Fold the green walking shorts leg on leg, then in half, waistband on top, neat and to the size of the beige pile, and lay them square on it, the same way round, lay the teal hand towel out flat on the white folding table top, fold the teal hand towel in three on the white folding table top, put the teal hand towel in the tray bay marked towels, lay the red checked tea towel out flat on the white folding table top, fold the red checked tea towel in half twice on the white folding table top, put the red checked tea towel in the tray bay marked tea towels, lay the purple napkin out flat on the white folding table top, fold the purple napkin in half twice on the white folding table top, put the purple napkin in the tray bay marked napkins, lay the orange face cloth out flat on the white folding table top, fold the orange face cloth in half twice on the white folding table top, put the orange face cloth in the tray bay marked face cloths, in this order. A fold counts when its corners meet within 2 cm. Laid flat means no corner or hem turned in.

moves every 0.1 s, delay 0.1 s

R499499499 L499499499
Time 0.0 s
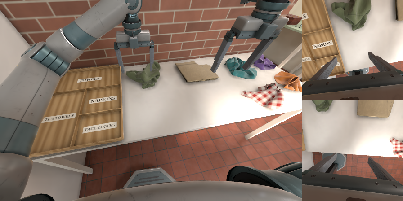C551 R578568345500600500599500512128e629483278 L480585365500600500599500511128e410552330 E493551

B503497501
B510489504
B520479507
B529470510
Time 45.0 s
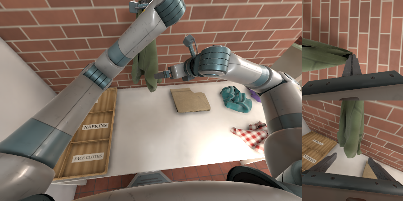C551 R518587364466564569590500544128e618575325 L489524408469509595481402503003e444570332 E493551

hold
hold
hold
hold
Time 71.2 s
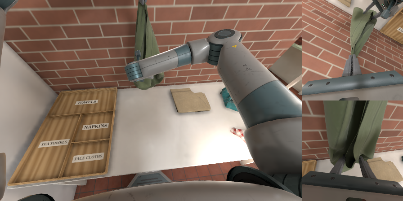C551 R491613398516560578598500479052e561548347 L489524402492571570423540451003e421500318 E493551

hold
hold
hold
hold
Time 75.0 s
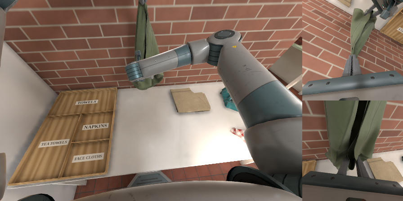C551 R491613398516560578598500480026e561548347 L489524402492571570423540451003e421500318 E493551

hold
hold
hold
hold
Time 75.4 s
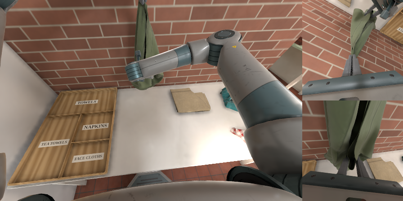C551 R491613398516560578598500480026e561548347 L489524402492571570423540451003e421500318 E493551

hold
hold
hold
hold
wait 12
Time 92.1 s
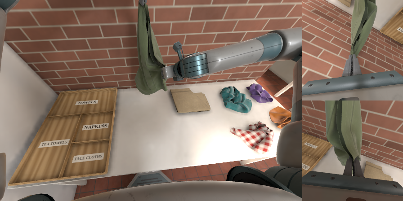C551 R515596376472564572593501536005e616534328 L489525402492571570423540451003e420501319 E493551

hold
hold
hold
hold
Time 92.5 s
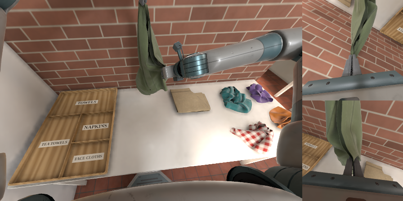C551 R515596376472564572593501536005e616534328 L489525402492571570423540451003e420501319 E493551

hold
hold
R495501501500502500500
R491505504501505500500
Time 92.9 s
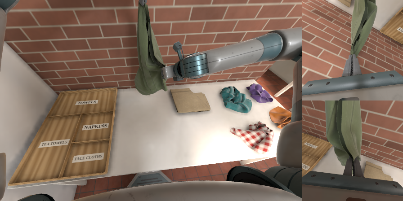C551 R515596376472564572593501536005e616534328 L489525402492571570423540451003e420501319 E493551

R486508508501508500500
R483511510502511500500
R482512512502513500500
R481513512502513500500e455509523
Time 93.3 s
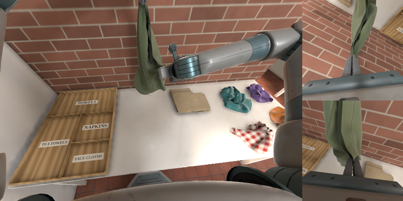C551 R511599378477564574596501529005e609535332 L489525402492571570423540451003e420501319 E493551

R480513512502513500500
R479513512502514500500
R479513511502514500500
R479513510501514500500
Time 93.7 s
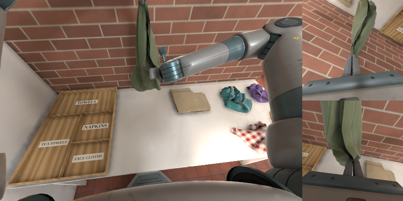C551 R505603383490562578599500513005e591539341 L489524402492571570423540451003e421500318 E493551

R479513510501513500500
R479514509502513500500
R480514509502513500500
R482515508502513500500e456515509
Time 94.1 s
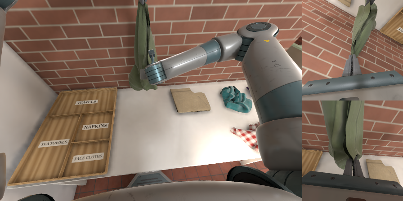C551 R499608387501561579600500499004e577544345 L489524402492571570423540451003e421500318 E493551

R484512508502512500500
R487509506501509500500
R491505503501506500500
R496502501
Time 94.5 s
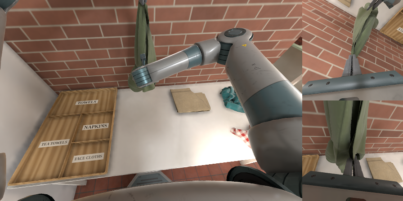C551 R494612389511560579599500486004e567547347 L489525402492571570423540451003e421500318 E493551

hold
hold
hold
L500498498
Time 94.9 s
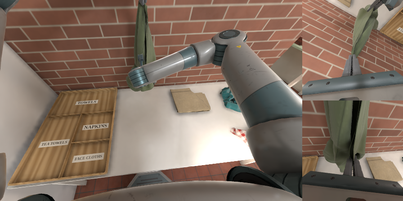C551 R493613390512560579599500484004e565548347 L489525402492571570423540451003e421500318 E493551

hold
hold
hold
R500499498500500500505
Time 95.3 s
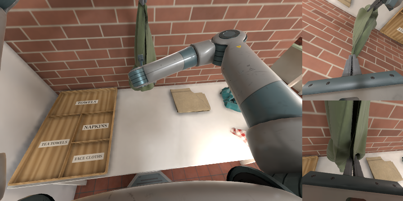C551 R493613390512560579599500485004e565548347 L489525402492571570423540451003e421500318 E493551

hold
R500499498500500500510
hold
hold
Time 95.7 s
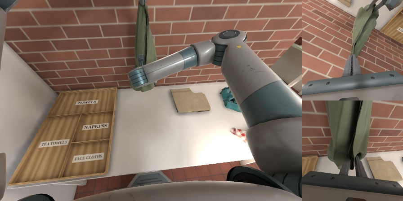C551 R493613390512560579599500485019e565548347 L489525402492571570423540451003e421500318 E493551

hold
hold
hold
hold
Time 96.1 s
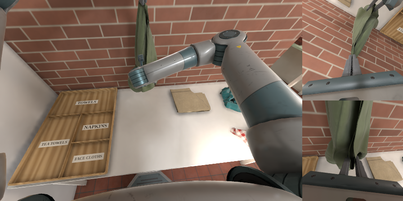C551 R493613390512560579599500485019e565548347 L489525402492571570423540451003e421500318 E493551

hold
hold
hold
hold
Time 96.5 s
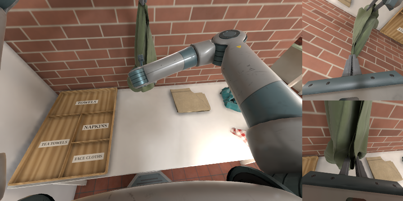C551 R493613390512560579599500485019e565548347 L489525402492571570423540451003e421500318 E493551

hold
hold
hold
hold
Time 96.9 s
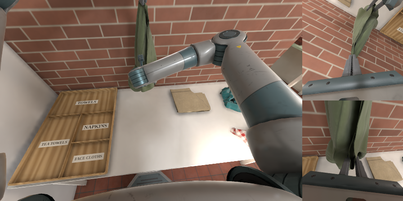C551 R493613390512560579599500485019e565548347 L489525402492571570423540451003e421500318 E493551

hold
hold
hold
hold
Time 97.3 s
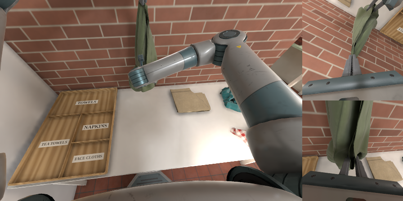C551 R493613390512560579599500485019e565548347 L489525402492571570423540451003e421500318 E493551

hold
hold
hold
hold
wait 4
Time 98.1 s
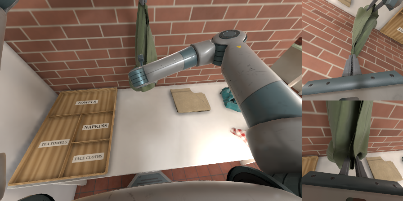C551 R493613390512560579599500485019e565548347 L489525402492571570423540451003e421500318 E493551

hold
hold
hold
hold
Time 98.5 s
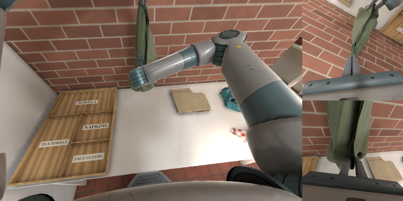C551 R493613390512560579599500485019e565548347 L489525402492571570423540451003e421500318 E493551

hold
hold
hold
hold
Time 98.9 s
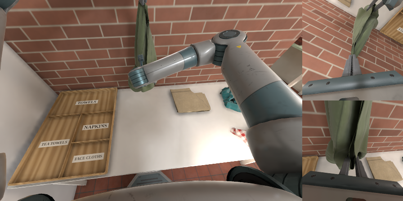C551 R493613390512560579599500485019e565548347 L489525402492571570423540451003e421500318 E493551

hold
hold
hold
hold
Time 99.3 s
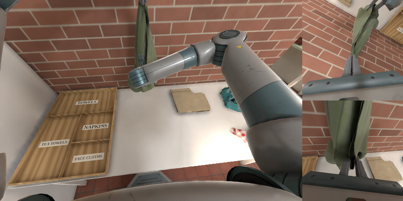C551 R493613390512560579599500485019e565548347 L489525402492571570423540451003e421500318 E493551

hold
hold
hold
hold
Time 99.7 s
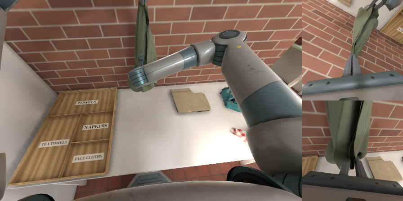C551 R493613390512560579599500485019e565548347 L489525402492571570423540451003e421500318 E493551

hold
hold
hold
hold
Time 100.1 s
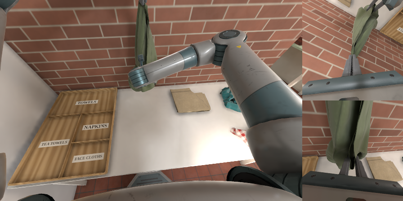C551 R493613390512560579599500485019e565548347 L489525402492571570423540451003e421500318 E493551

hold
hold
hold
R500499499500500500509
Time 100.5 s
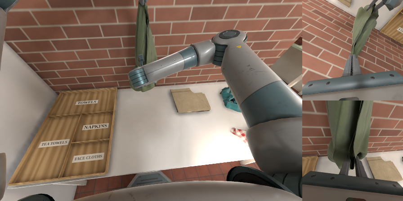C551 R493613390512560579599500485019e565548347 L489525402492571570423540451003e421500318 E493551

hold
hold
hold
hold
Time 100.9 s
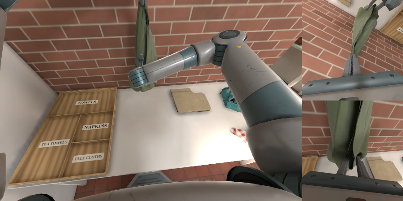C551 R493613390512560579599500485028e566548347 L489525402492571570423540451003e421500318 E493551

hold
hold
hold
hold
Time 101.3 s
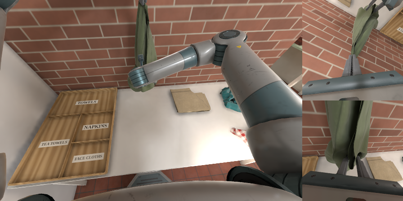C551 R493613390512560579599500485028e566548347 L489525402492571570423540451003e421500318 E493551

hold
hold
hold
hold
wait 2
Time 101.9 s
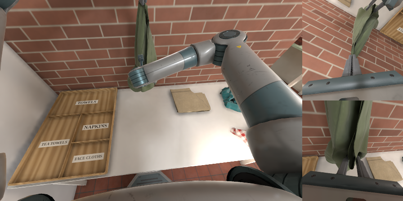C551 R493613390512560579599500485028e566548347 L489525402492571570423540451003e421500318 E493551

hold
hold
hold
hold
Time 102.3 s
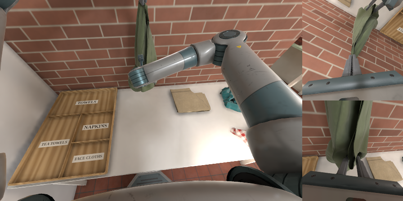C551 R493613390512560579599500485028e566548347 L489525402492571570423540451003e421500318 E493551

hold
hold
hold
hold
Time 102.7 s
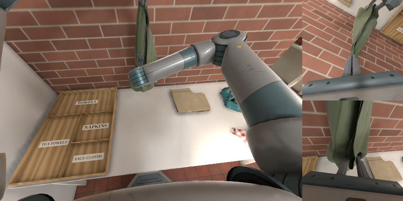C551 R493613390512560579599500485028e566548347 L489525402492571570423540451003e421500318 E493551

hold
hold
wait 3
R500498499500500500491
hold
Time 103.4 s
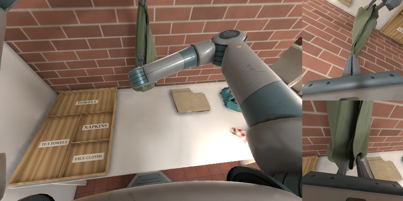C551 R493613390512560579599500485028e566548347 L489525402492571570423540451003e421500318 E493551

hold
R500499498
hold
hold
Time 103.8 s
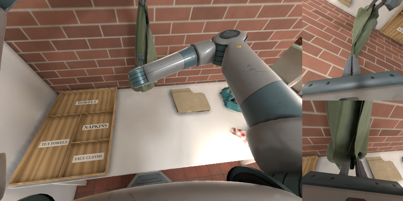C551 R493613390512560579599500485019e566548347 L489525402492571570423540451003e421500318 E493551

hold
hold
hold
hold
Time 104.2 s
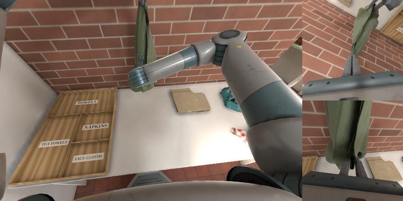C551 R493613390512560579599500485019e566548347 L489525402492571570423540451003e421500318 E493551

hold
hold
hold
hold
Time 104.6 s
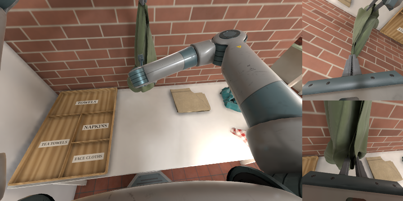C551 R493613390512560579599500485019e566548347 L489525402492571570423540451003e421500318 E493551

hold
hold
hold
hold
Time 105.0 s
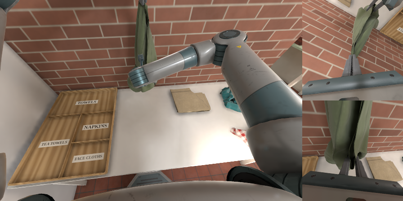C551 R493613390512560579599500485019e566548347 L489525402492571570423540451003e421500318 E493551

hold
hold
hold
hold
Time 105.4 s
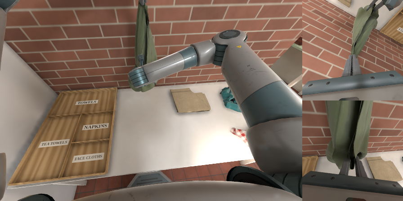C551 R493613390512560579599500485019e566548347 L489525402492571570423540451003e421500318 E493551

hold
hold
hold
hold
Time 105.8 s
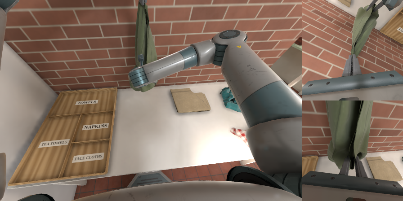C551 R493613390512560579599500485019e566548347 L489525402492571570423540451003e421500318 E493551

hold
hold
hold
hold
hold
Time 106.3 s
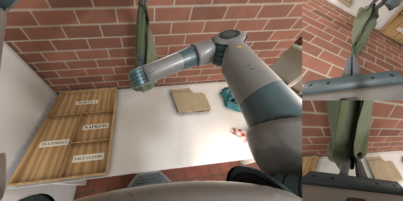C551 R493613390512560579599500485019e566548347 L489525402492571570423540451003e421500318 E493551

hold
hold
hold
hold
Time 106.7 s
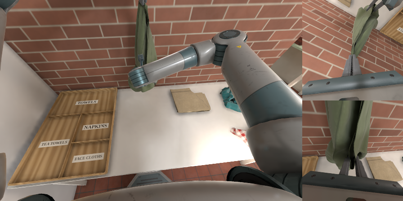C551 R493613390512560579599500485019e566548347 L489525402492571570423540451003e421500318 E493551

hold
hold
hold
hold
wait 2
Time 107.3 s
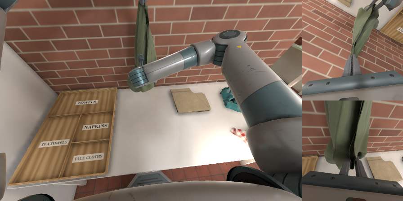C551 R493613390512560579599500485019e566548347 L489525402492571570423540451003e421500318 E493551

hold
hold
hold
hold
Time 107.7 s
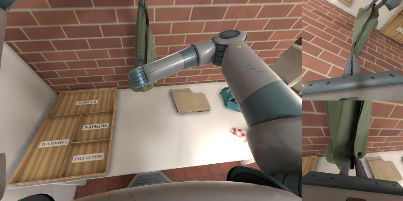C551 R493613390512560579599500485019e566548347 L489525402492571570423540451003e421500318 E493551

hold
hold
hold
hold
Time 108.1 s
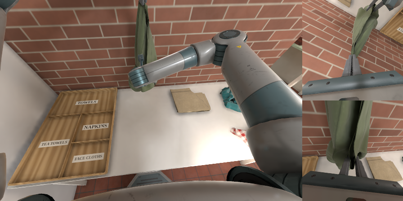C551 R493613390512560579599500485019e566548347 L489525402492571570423540451003e421500318 E493551

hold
R499499499500500500491
hold
hold
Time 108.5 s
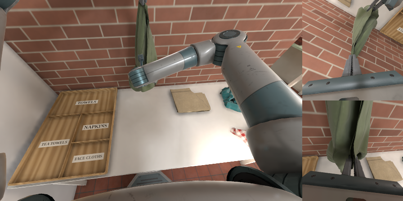C551 R493613390512560579599500485010e566548347 L489525402492571570423540451003e421500318 E493551

hold
hold
hold
hold
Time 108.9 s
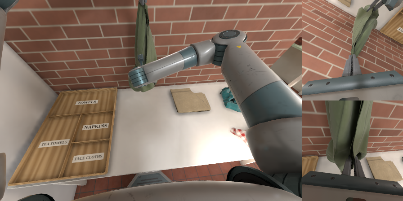C551 R493613390512560579599500485010e565548347 L489525402492571570423540451003e421500318 E493551

hold
hold
hold
hold
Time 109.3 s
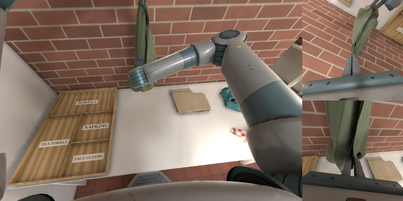C551 R493613390512560579599500485010e565548347 L489525402492571570423540451003e421500318 E493551

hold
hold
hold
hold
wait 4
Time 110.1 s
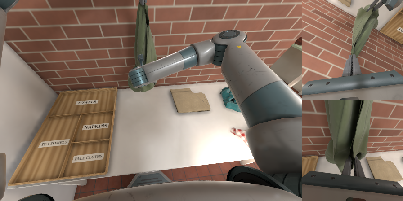C551 R493613390512560579599500485010e565548347 L489525402492571570423540451003e421500318 E493551

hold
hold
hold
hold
